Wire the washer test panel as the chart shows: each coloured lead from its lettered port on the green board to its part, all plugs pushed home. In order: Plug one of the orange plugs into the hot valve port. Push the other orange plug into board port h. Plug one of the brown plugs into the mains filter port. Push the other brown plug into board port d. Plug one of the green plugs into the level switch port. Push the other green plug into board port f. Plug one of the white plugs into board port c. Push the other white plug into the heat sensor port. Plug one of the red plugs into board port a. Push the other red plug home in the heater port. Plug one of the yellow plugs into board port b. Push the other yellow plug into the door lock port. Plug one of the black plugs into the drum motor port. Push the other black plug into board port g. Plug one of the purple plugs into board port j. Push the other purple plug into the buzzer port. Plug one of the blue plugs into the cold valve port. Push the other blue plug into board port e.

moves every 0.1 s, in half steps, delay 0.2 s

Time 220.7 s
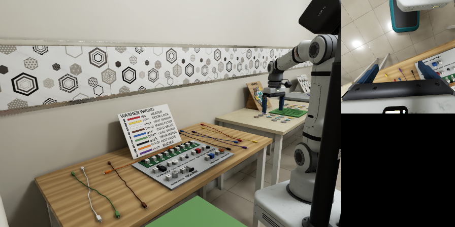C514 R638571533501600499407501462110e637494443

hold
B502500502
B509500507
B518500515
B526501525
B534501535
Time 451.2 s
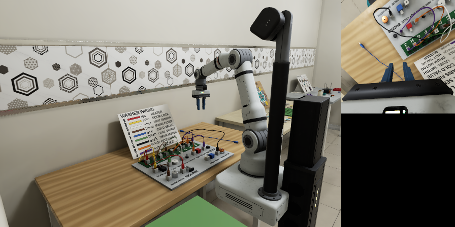C514 R549583605502600491401501486026e586502527

R489506534490538500500
R490506536490538500500
R489510537490538500500
R489514534490538503500
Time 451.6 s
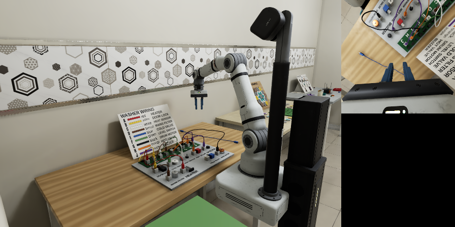C514 R547584612499599484401501514026e583507537

R490520533488538504500
R492526535489538506500
R490530536489538506500
R488532533489538506500
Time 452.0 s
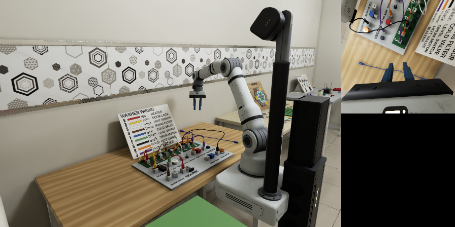C514 R545588619492597477407501538026e581513546

R488534533489538506500
R488534533491538507500
R488532533491538507500
R488532533490538510500
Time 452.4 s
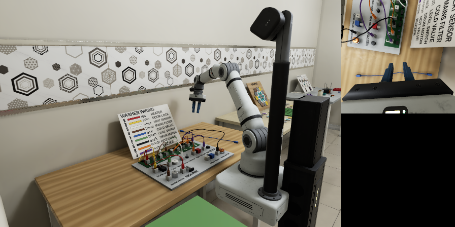C514 R542595626481595474421501561026e581519555

R488532533490538510500
R488530533493538511500
R488530533493538511500
R489530534494538512500
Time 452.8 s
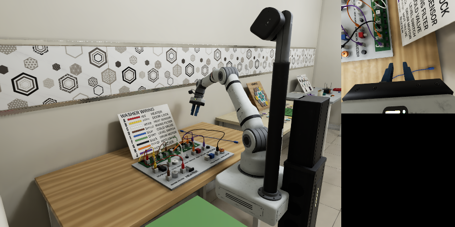C514 R539601633468591474441502581026e582524561

R489532534494536512500
R490532533496536511500
R490532533497538512500
R490530533497538512500
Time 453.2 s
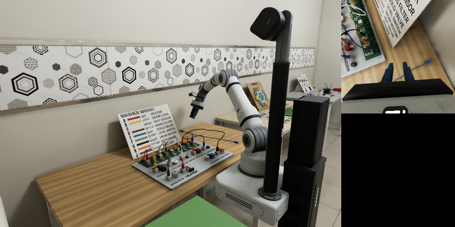C514 R536608640454587481464502593026e584528565

R492532532497538512500
R490532533498538514500
R490532533500538513500
R489530534500538513500
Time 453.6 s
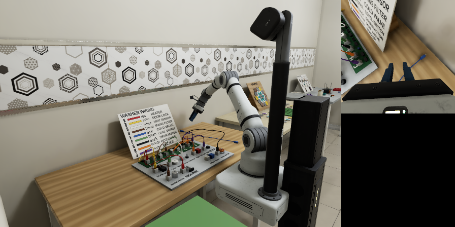C514 R534615648441581495494502600026e586530567

R489530534503538513500
R489534534503538513500
R489532531503538513500
R488532533504538512500
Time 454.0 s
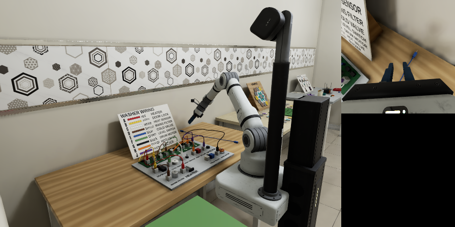C514 R532622656435575513521502598026e586531568

R488530533504538512500
R486528534507538512500
R487528536507538512500
R490532533509538511500
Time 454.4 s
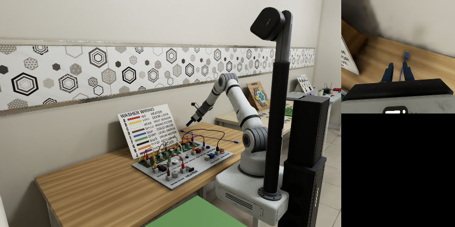C514 R529628662435569530544502590026e584533569

R492532529507536509500
R495520519505524506500
hold
hold
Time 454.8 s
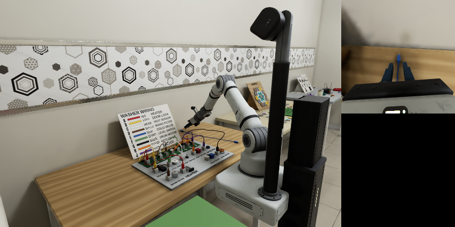C514 R528634668440563549564502577026e581536570

hold
R485514510500506500500
R471528521500512500500
R464534526499512498500
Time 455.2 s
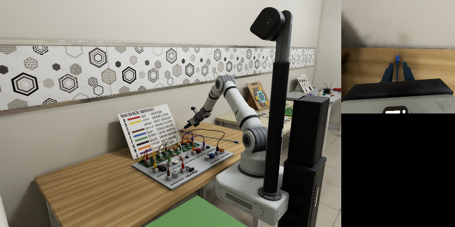C514 R526635669441563551566502575026e580537571

R471526525500510500500
R478524520500508500500
R482524516
R489518511
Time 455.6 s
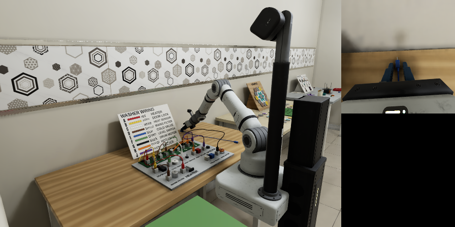C514 R521641674445564554571502571026e575544574

R497512505
hold
hold
R498506501500500500500
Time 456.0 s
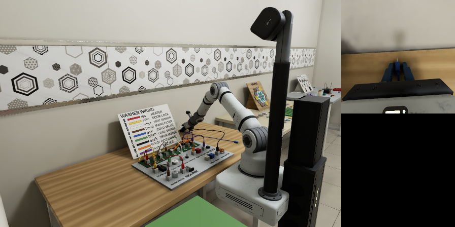C514 R519643675445564554571502570026e574546575

R498506501500500500474
hold
hold
hold
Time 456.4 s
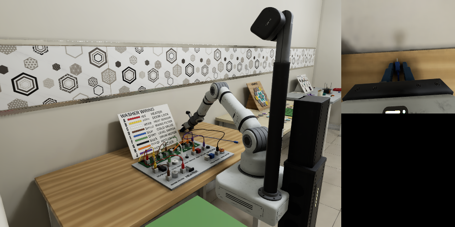C514 R520643675445563555571501570019e574546575

hold
hold
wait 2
R499480488498496497500
R500454474493494495500
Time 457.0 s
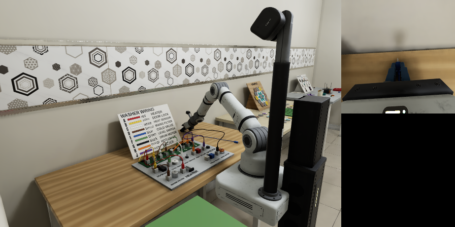C514 R520643675445563555571501570012e574546575

R507428457490490490500
R513424442487486487500
R516422434485484484500
R520420428482482481500
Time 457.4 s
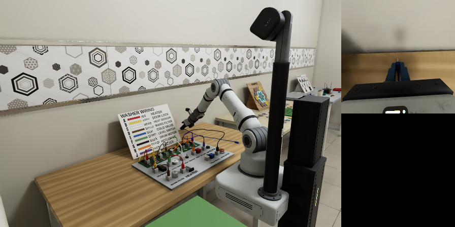C514 R520633669446569549568501574012e576535568

R522418424483480478500
R519420421484480477500
R518420420484480477500
R518418420484480477500
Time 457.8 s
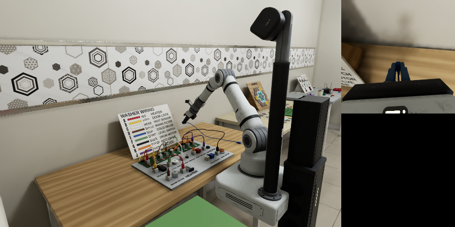C514 R524617654450580534558501582012e579521556

R519418421486480476500
R519418421486482476500
R520418418486482476500
R521418417489480476500
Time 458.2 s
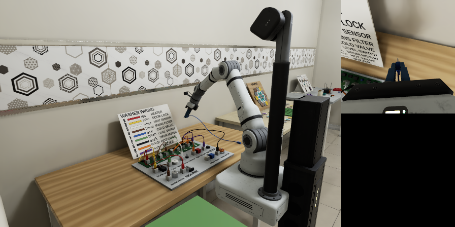C514 R528598636463591518545501589012e581511544

R519424414490478475500
R517434408489478473500
R519454401489480473500
R521472394489480473500
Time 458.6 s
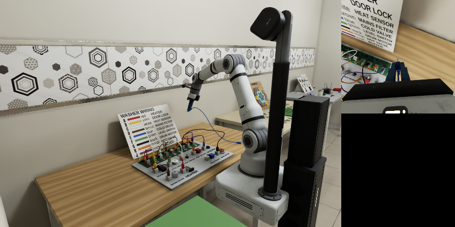C514 R531584621476597509534500594012e583504531

R522484389492480473500
R520490387493480472500
R522496386495480474500
R524502385495480474500
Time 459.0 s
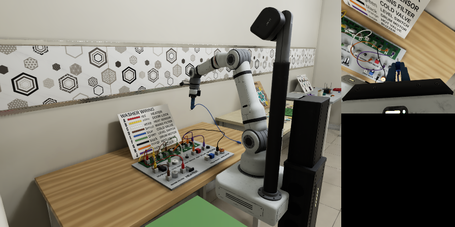C514 R536579599494600501520500598012e585499518

R524502385495480474500
R520500387496480472500
R520502390496480472500
R519510391498482471500
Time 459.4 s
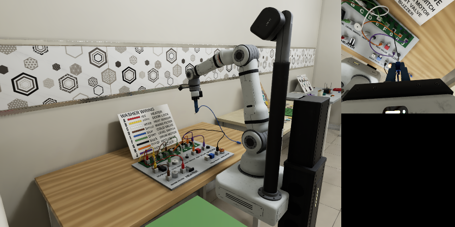C514 R540579576513599499507500600012e590495505

R519534401498482471500
R517558412499484470500
R515582432500486472500
R512596447502490473500
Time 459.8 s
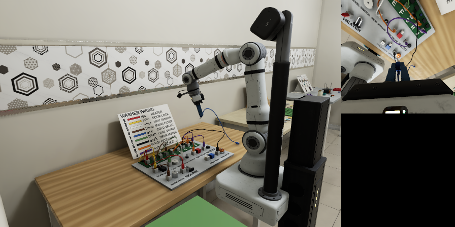C514 R544584554533594502493500600012e592494498

R509604457501490476500
R510602461501490476500
R510598464503492478500
R510594467504494479500
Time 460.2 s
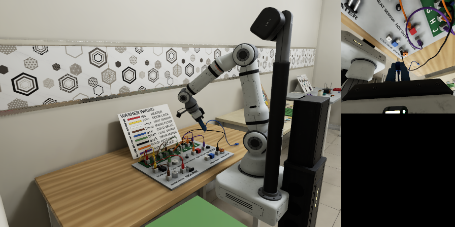C514 R547604544550586507485501599012e579497503

R506584472503494485500
R502572480503494490500
R503548490
R500528497
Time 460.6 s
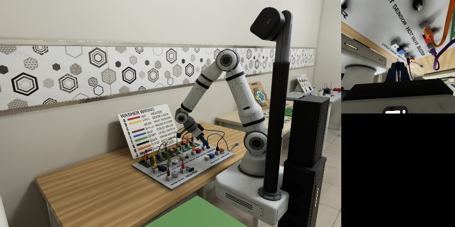C514 R549623537561578512481500598012e562503508

R500512500
R500504500500500500500
hold
hold
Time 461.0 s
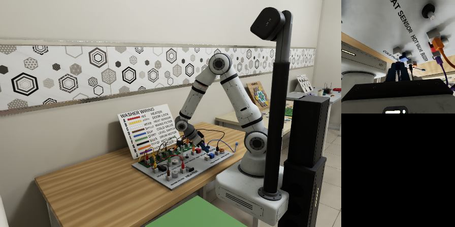C514 R549629537562577512480500598012e559505509

R498500501
R497506500
R497510500
R497512500
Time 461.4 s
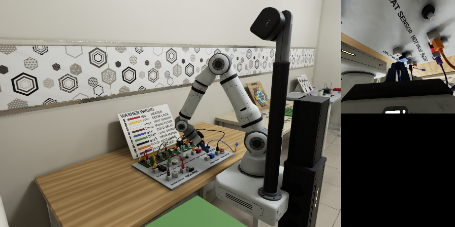C514 R549629537562577512480500598012e559505509

R500510500
R500510500
R500510500
R497512500
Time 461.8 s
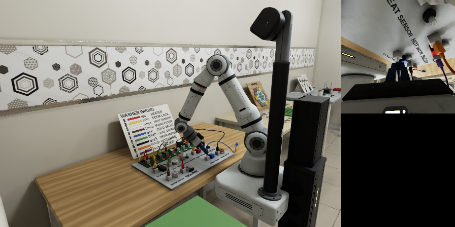C514 R548631537562577512480500598012e557506510

R497512500
R497512500
R497512500
R497514500
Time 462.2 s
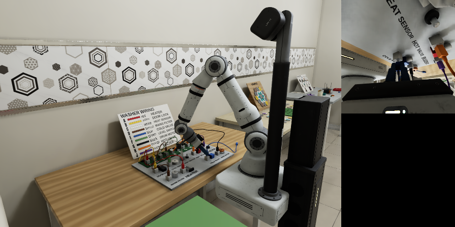C514 R549633537563577513480500598012e555507511

R497516500
R497518500
R497516500
hold
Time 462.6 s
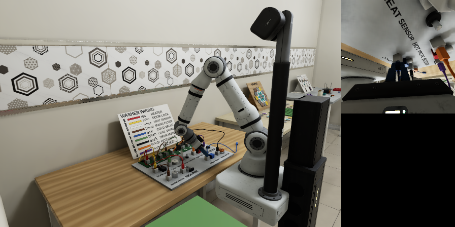C514 R549634537563576513480500598012e553508511

R498500501500500503500
hold
hold
hold
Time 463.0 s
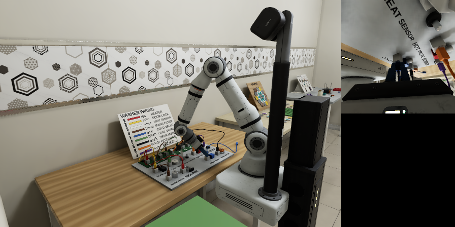C514 R549634537563577513480500598012e554508511

hold
hold
R497500500500500503500
R497500500500500503514
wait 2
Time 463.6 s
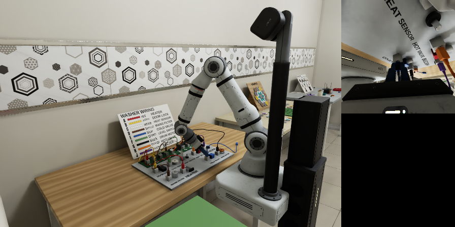C514 R549634537563577513480500598012e554508511

hold
hold
hold
hold
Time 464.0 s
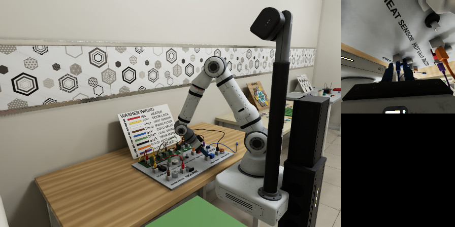C514 R548634537562577513480500598026e554508511

hold
R492464499497496505500
R483430498493490511500
R491414502490480516500
R503420508488474520500
R511424514485472522500
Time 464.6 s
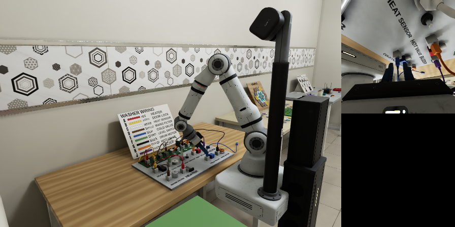C514 R546625536557581513475502597026e566501506

R517428515485470522500
R516434513487468523500
R514436512489468521500
R517438512491468520500
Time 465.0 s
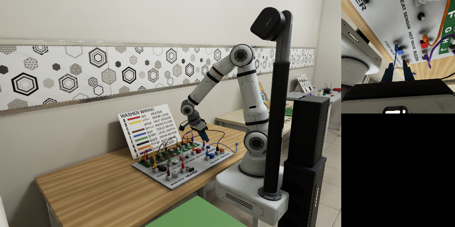C514 R549608539538591515451506587026e590495497

R516440513491468517500
R515450516490466516500
R518462519489464511500
R521478524488462507500
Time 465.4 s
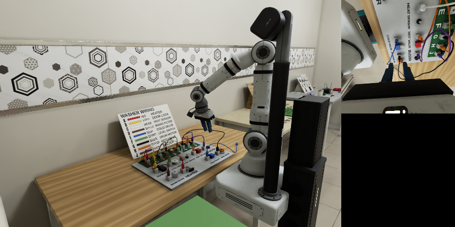C514 R552595542521597515432504573026e608494487

R524490524487462503500
R525498526487462500500
R527498525487460500500
R526500523490460500500
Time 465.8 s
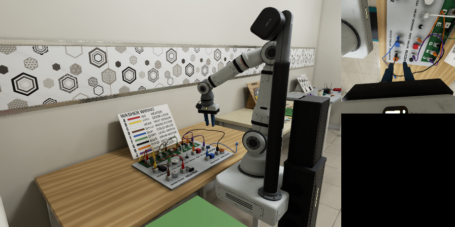C514 R557592547514598510414507551026e611494483

R526500523490462500500
R527500525490462500500
R527500525490460500500
R526500523492460499500
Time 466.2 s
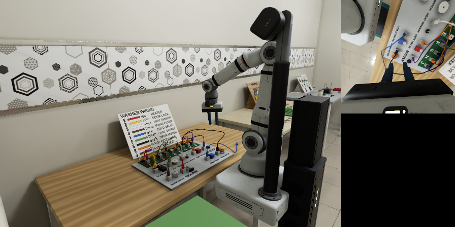C514 R563592551511599506404510525026e609494482

R524498524492460499500
R525500526492460499500
R527500525490460497500
R527502525492460496500
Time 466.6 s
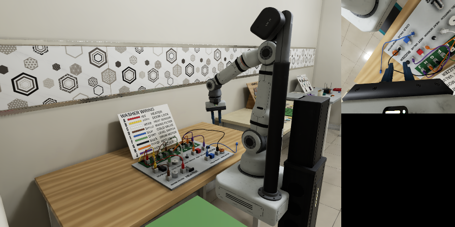C514 R568592556510599503401510499026e607494483

R525502526492460496500
R527502525491462495500
R527500525491462495500
R529500523492460493500
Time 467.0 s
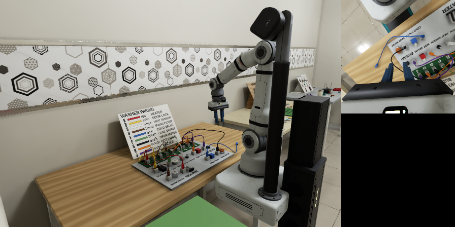C514 R574592562512599499406511467026e604494487

R529500523492460493500
R527502522491462492500
R523506523491462492500
R520514522491462492500
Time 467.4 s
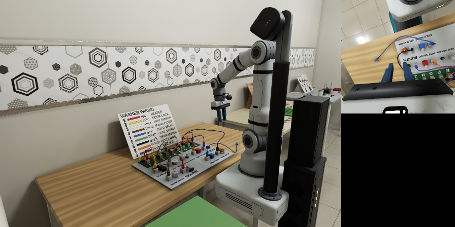C514 R580593566516599497418512444026e601494492

R520522519490462490500
R521528517489462489500
R520532515490462487500
R517534515490462487500
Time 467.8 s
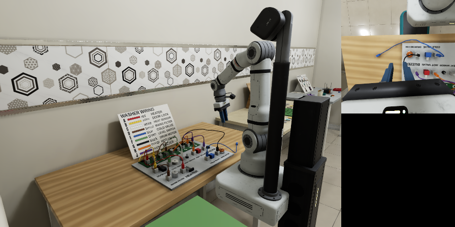C514 R584596571524597495438512423026e599494499

R518534516490464487500
R516536518491464489500
R518536516493462488500
R518534516493462488500
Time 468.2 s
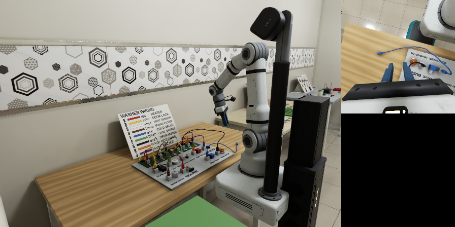C514 R589604575535594496465509407026e596495507

R518534516494462487500
R519536518496462488500
R519534518497462487500
R519534518497462487500
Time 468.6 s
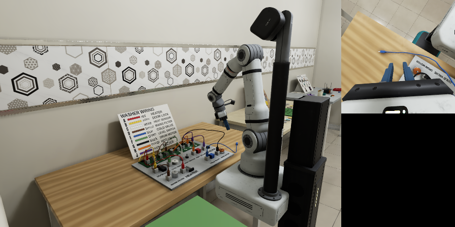C514 R592610578542591502489507401026e593497513

R519534518499462486500
R519534518500462487500
R519534518500462487500
R519534518503462488500
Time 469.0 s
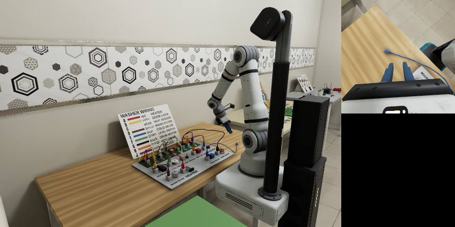C514 R596619582549586514521505402026e590498518

R519536518503460488500
R521536517503460488500
R522538518506462488500
R520536519507462489500
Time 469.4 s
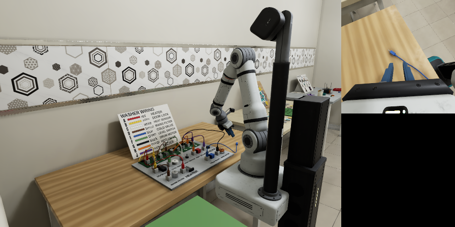C514 R600625586551582528544503410026e589500524

R518532516505464491500
R512520509503476495500
hold
R500500500500498500500
